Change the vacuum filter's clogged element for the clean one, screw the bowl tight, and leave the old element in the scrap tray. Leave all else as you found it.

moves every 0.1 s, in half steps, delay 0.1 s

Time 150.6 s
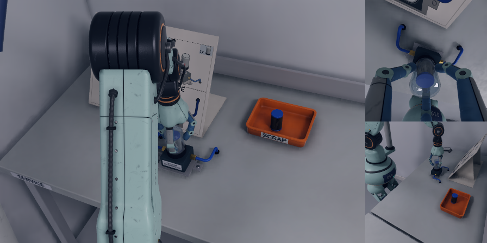C545 R481704437500600500575500433044t500468646i524515646m474515646e479583372

R496500499500552500500
R496500499500552500500
R496500499500552500500
R498500499500550500500
R498500499500548500500
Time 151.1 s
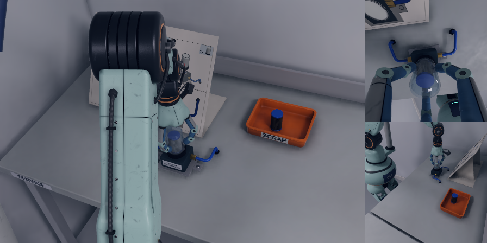C545 R481704437500600500535500406044t500468646i524515646m474515646e479583372

R497500501500530500500
hold
R497500501500502500500
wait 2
Rt500513496i485490494m516487493
Rt500501500i499500500m501500500
Rt500498500i502501500m498501500
Rt500496500i503502500m497502500
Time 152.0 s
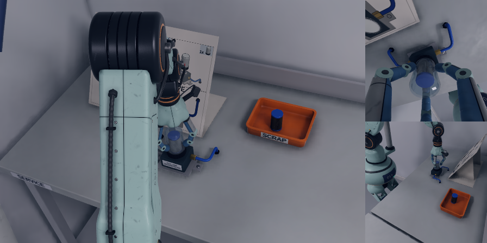C545 R481704437500600500522500402048t500467646i526516647m473517647e479583372

Rt500490500i511506500m490505500
Rt500484500i516508500m485508500
Rt500490500m488506500
Ri507503500m494503500
hold
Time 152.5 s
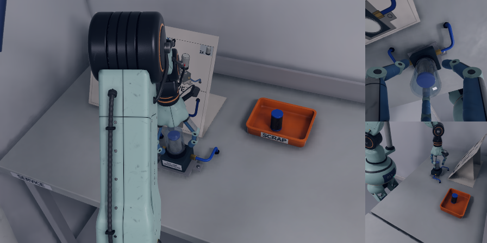C545 R481704437500600500522500402078t500453646i541524647m459524647e479583372

Rt500501500
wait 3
R501498498
R499498497
hold
R500500500
hold
hold
R500500500500454500500
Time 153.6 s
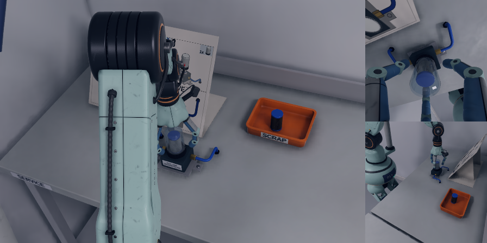C545 R481704437500600500522500402077t500454646i541524647m459524647e479583372

R500500500500408500500
R500500500500394500500
R500500500500392500500
R499502502500390500500
R501502503500392500500
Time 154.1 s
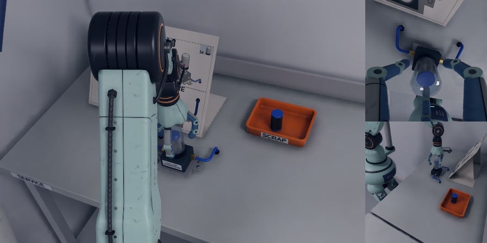C545 R481704437500600500588500452077t500454646i541523647m459523647e479583372

R502500501500392500500
R500498500500390500500
R500500500500390500500
R500500500500392500500
R500500500498392499500
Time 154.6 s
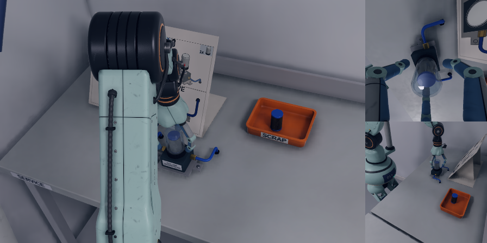C545 R481704437500600500586500551077t500454646i541523647m459523647e479583372

R500500500498392499500
R499500502500392500500
R500500500500390500500
R500500500500392500500
R500500500500392500500
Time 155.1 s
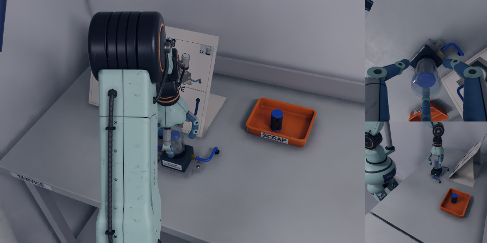C545 R481704437500600500499500600077t500454646i541523647m459523647e479583372

R500500500500392500500
R501500498500392500500
R501500498500392500500
R498500499500390500500
R500500500498390499500
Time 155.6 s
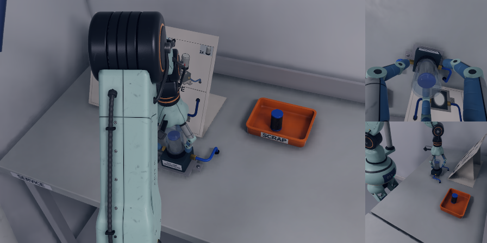C545 R481704437500600500414500551077t500454646i541523647m459523647e479583372

R500500500500392500500
R499500502500392500500
R499500502500390500500
R500500500500392500500
R500500500500392500500
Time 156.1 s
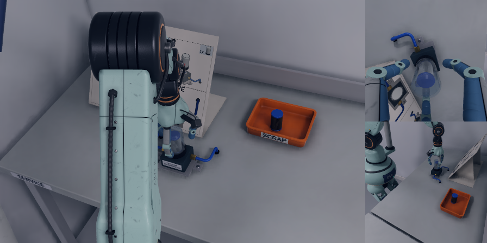C545 R481704437500600500413500452077t500454646i541523647m459523647e479583372

R500500500500390500500
R500500500500398500500
R500500500500438500500
hold
hold
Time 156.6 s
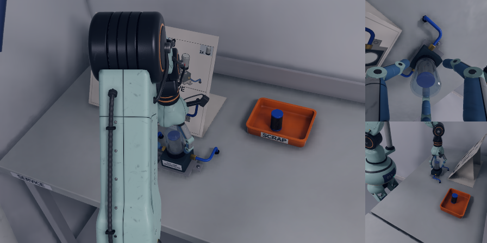C545 R481704437500600500473500404077t500454646i541523647m459523647e479583372

R500500500502500501500
hold
hold
Rt500505500i496498500m504497500
hold
Rt500505500i496497500m504497500
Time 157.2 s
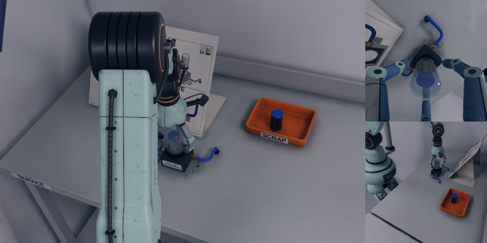C545 R481704437500600500474500404074t500456646i539523647m461522647e479583372

Rt500505500i496497500m505498500
Rt500505500i496497500m505498500
Rt500505500i495498500m505498500
Rt500505500i495498500m505497500
Rt500505500i495498500m505497500
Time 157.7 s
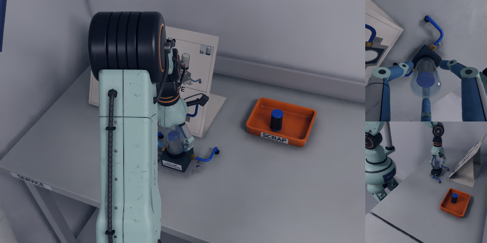C545 R481704437500600500474500404059t500463646i533519647m467519647e479583372

Rt500505500i496497500m505497500
Rt500505500i496497500m505497500
Rt500499500i496497500m505497500
Rt500499500i495498500m501499500
Rt500505498i494497498m507496497
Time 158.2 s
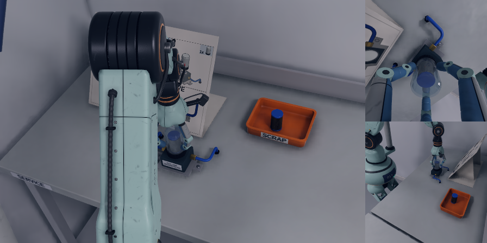C545 R481704437500600500474500404048t500467646i527515647m473516647e479583372

Rt500517495i482490493m519489492
Rt500526490i471484484m530483483
Rt500527489i468482482m533481481
hold
R500500500500502500500i469482482
R501500498498510499500
R501500498498520499500
R501500498500526500500
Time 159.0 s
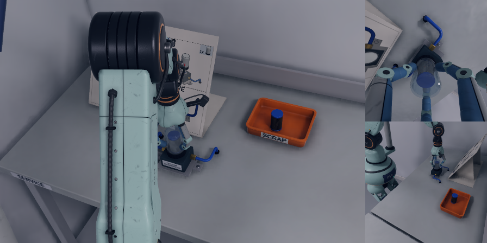C545 R481704437500600500466500406045t500469646i526515646m474516646e479583372

R501500498500530500500
R501500498500534500500
R501500498500534500500
R501500498500532500500
R501500498498532499500
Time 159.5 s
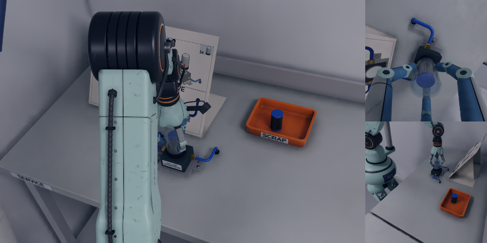C545 R481704437500600501440501420045t500469646i526515646m474516646e479583372

R501500498498534499500
R500500500500534500500
R501500498500532500500i469483482m531480481
R501500498500532500500
R501500498499534502500
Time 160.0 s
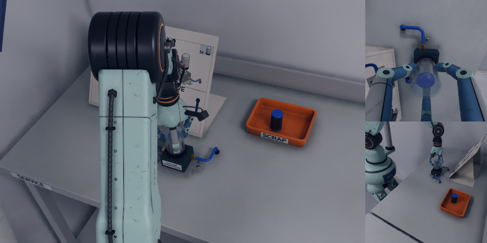C545 R481704437500600500418501443045t500469646i526515646m474516646e479583372

R503500499499534502500
R503500499498532499500
R501500498498532499500
R501500498500534500500
R503500499500534500500
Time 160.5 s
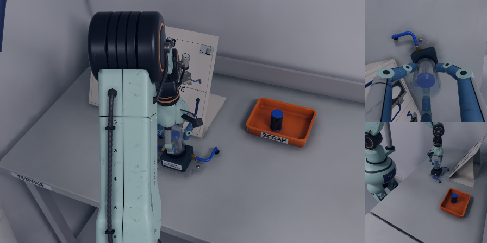C545 R481704437500600500404500471045t500469646i525516646m474516646e479583372

R503500499500532500500
R503500499500530500500
R503500499500520500500
Rm530479482
hold
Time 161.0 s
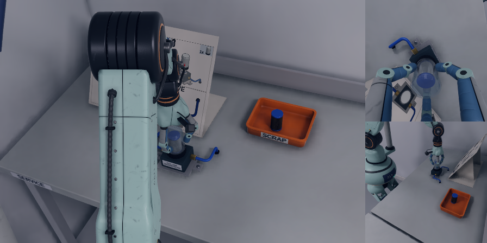C545 R481704437500600500400500492044t500470646i526515646m474517646e479583372

hold
R503500499500516500500
R503500499500530500500
R501500498500536500500
R501500498499538502500t500525489i469484483m530477482
R501500498499538502500
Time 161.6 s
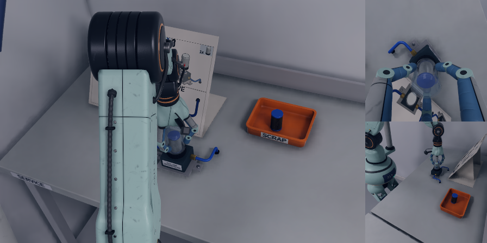C545 R481704437500600501401500514044t500470646i526514646m475517646e479583372

R501500498498536499500
R501500498498538499500i468485483m529476482
R501500498500538500500i467486482m528476482
R499500497500538500500
R499500496500538500500i465489482m526474482
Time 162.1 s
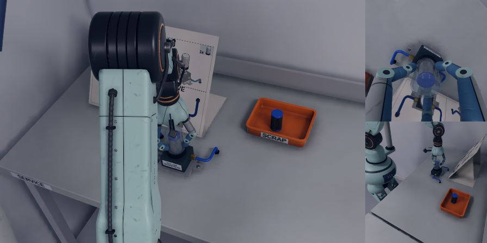C545 R481704438500600500411500545044t500470646i528512646m477519646e479583372

R499500496500526500500i463492482m524472482
hold
Ri461496482m522468482
hold
Ri461497482m521467482
hold
Rt501525489i460499482m521465481
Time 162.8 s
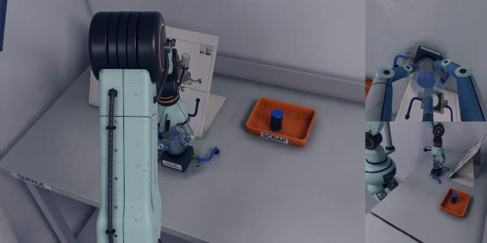C545 R481704438500600500417500556044t500470646i529510646m479521646e479583372

R499500496499512502500
R499500496499520502500t501525489i460500482m520464481
R499500496500524500500
R499500496500524500500t501525489i459502482m518462481
R499500497500524500500t501525489i459504482
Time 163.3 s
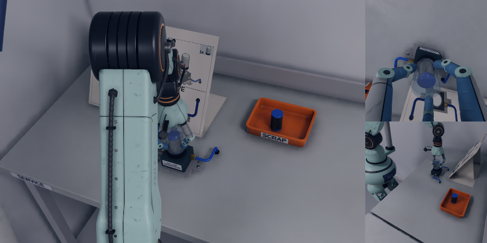C545 R481704437500600500423500564043t500471646i529508646m480522646e479583372

R499498497500526500500t501525489i459505482m517460481
R499498497500526500500
R498500499500526500500t501524489m516458480
R499498502500520500500t501524489i460506482
Rt501524489
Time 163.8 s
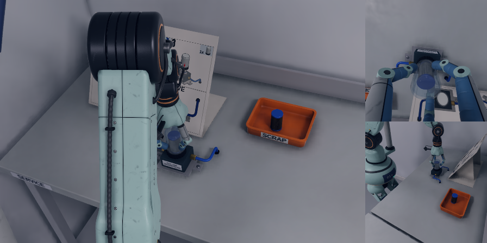C545 R480704437500600500434500575042t500472645i526506645m479525646e478583372

Rt501524489
R503498503t501524489
Rt501524489
Rt501524489
Rt501524489
Rt501524489
Rt501518492i470505488m521466483
Rt500506498i489500497m508491497
Rt500499500i501501500m499500500
Rt500497500i502502500m497501500
Rt500495500i503504500m494501500
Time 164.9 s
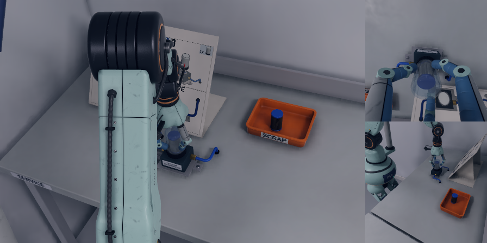C545 R481704437500600500435500576046t500470646i529505646m480528646e479583372

Rt500482500i515513500m483505500
Rt500471500i528522499m471505500
Rt500476501i523522500
Ri512514500m483500500
Ri501506500m493499500
